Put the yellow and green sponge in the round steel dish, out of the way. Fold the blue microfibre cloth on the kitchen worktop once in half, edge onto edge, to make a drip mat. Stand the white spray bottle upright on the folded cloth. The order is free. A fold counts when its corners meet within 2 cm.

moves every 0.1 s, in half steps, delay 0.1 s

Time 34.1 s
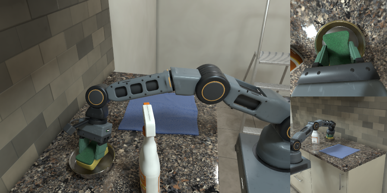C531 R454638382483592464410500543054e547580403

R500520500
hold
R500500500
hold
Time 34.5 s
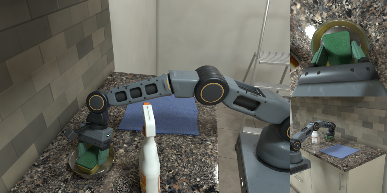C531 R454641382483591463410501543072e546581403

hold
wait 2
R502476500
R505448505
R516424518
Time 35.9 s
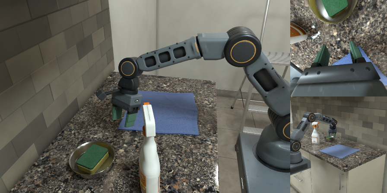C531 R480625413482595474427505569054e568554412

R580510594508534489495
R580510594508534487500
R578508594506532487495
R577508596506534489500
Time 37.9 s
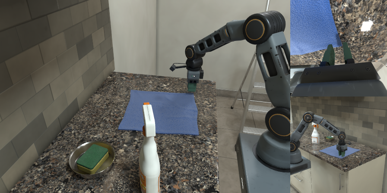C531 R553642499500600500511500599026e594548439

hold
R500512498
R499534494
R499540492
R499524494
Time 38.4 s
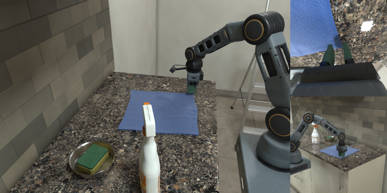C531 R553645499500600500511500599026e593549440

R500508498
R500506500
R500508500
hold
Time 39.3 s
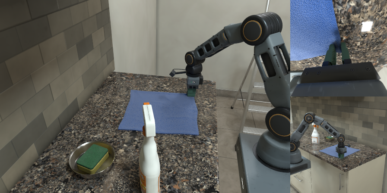C531 R553649497500600500511500599016e593549440

R499506492500500498494
R499506494
R501506496
hold
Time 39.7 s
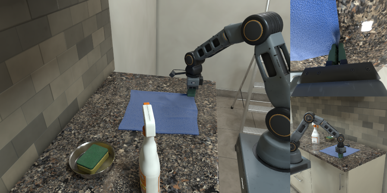C531 R552649496500600500511500599005e593549439

hold
R500484488500500500490
R499464476
R497442461
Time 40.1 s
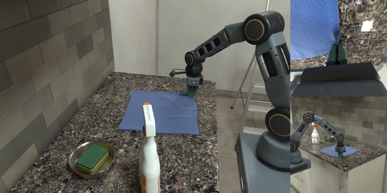C531 R552646494500600501511499599004e593548438

R495430451
R495424439498500500500
R494428430
R493438422
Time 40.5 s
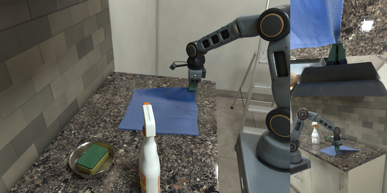C531 R551629480500600500511500599004e601540423

R492450416
R491466408
R491482404
R491500404
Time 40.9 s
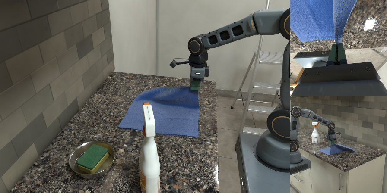C531 R550621463500600501511499599004e607537413

R492516402
R491528404
R493538408
R496546415
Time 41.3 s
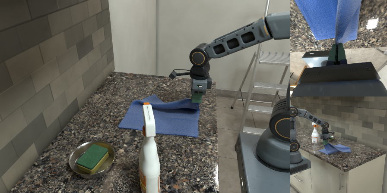C531 R548625442500600501511499599004e614536406

R497548423
R497540439
R498528457
R499514480
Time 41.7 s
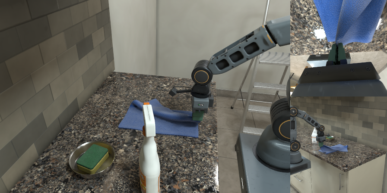C531 R547634427500600501511499599004e614536405

R499504494
hold
hold
R500500500
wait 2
R498520500500506500500
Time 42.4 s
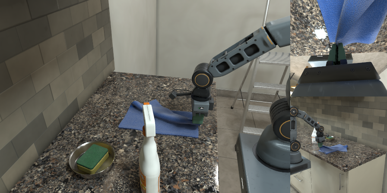C531 R547636426500600500511500599004e613536405

R498540500500510500500
R498546500500510500500
R498538500500510500500
R498522500
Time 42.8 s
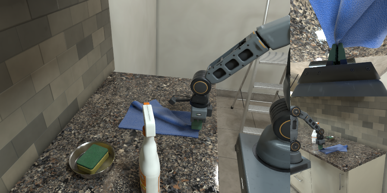C531 R547644425500600500517500599004e608536407

hold
R502500500500502500500
hold
hold
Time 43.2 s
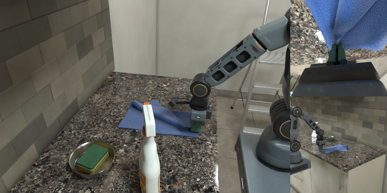C531 R547645426500600500519500598004e606537407

R500500500500500500516
hold
hold
hold
hold
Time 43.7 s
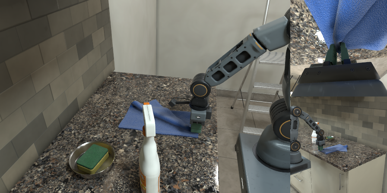C531 R547645425500600500519500598019e606537407

hold
R500496500500500500503
R497476504
R492456513500502500503
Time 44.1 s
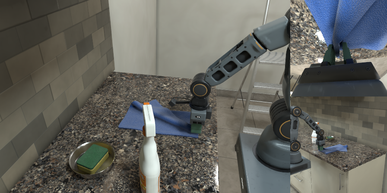C531 R547644426501600500519500598023e606537407

R477444535500508500500
R460448557500518500500
R447466573500534500500
R442488583500550500500
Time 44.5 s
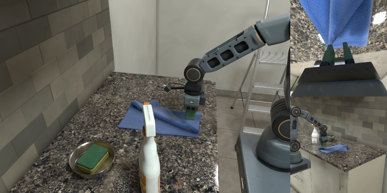C531 R540633435500600500529500596026e608537408

R439498586500556500500
R441500587502556500500
R441500587502558500500
R439500586502558500500
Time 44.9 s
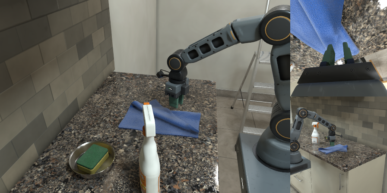C531 R527632453500600500566500575026e594541416

R439506588500552500500
R439516586500544502500
R444534581502526502500
R449546572502508500500
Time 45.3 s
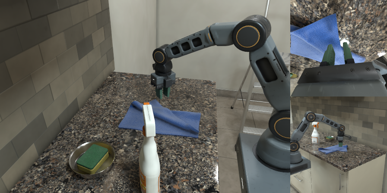C531 R514635472500600499588500547026e581549428

R462546553
R475536535
R488518516
hold
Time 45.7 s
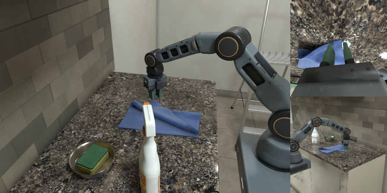C531 R507643483501600500589500546026e571561437

hold
hold
R494508499500502500500
R486524498500506500500
R484528498500506500500
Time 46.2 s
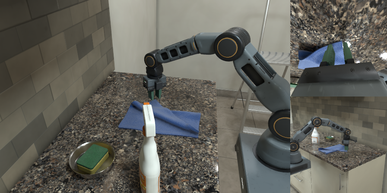C531 R506644483500600500589500546026e570562438

R492518499
R500508500
R500508500
R500510500
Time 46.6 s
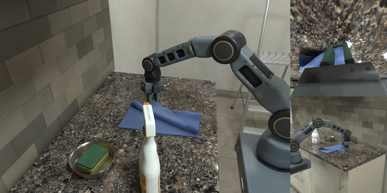C531 R504648483500600500590500543026e568564438

R500508500
R498508500500500500490
R496508497
R492508497500500500490
R491508495
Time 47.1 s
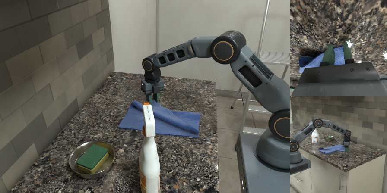C531 R504649482500600500590500543026e568564438

R493508495500500500490
R494508497500500500492
R494508497500500500493
R496508497
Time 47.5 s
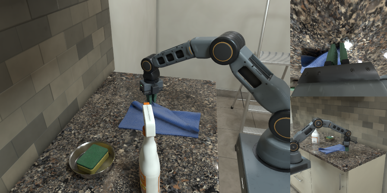C531 R502649482500600500590500543008e567565438

hold
hold
R495486491500490500500
R488466482500480498500
R480446471500472500495
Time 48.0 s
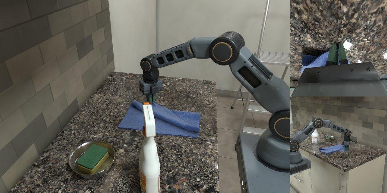C531 R502648481500600500589500546006e567565438

R473432460500464500500
R467428451500460500500
R460436442500458500500
R455456433500458500500
